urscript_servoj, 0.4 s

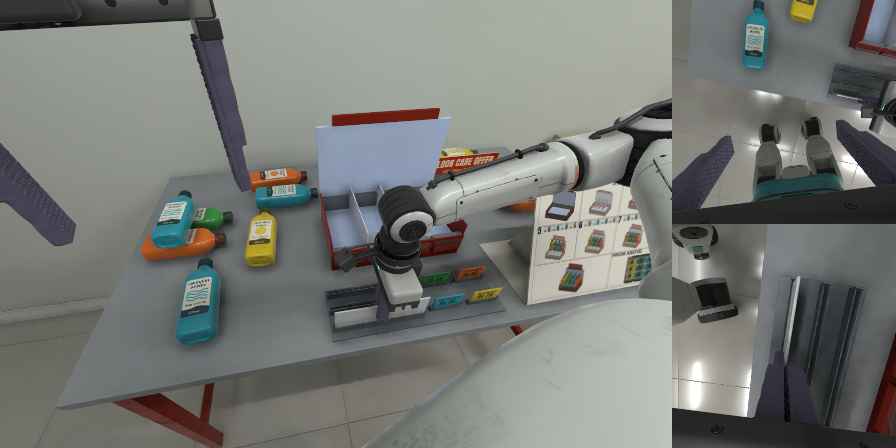R joints 96 64 -115 131 79 -74 -2, 327 -255 58, 0 0 -100, 94 -34 0, 2. L joints 126 10 -85 82 125 -105 78, 373 -1 412, 0 0 -100, 0 -100 0, 128. Torso joints 354. Base. Head -30 43. Camera 142 -41 548, 63 -37 -68, -50 -87 0
servoj([1.6705, 1.1242, -2.0054, 2.2868, 1.3718, -1.2850, -0.0372]) # right
rq_move(251) # right
servoj([2.2040, 0.1794, -1.4794, 1.4321, 2.1784, -1.8314, 1.3643]) # left
rq_move(0) # left
set_torso([0.354])
set_base([0.000, 0.000, 0.0000])
set_head([-0.5242, 0.7520])

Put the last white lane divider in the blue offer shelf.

servoj([1.7788, 1.1381, -2.0163, 2.3133, 1.4583, -1.3247, -0.0472]) # right
rq_move(255) # right
servoj([2.2115, 0.1748, -1.4756, 1.4166, 2.1830, -1.8423, 1.3591]) # left
set_torso([0.349])
set_head([-0.5253, 0.7517])
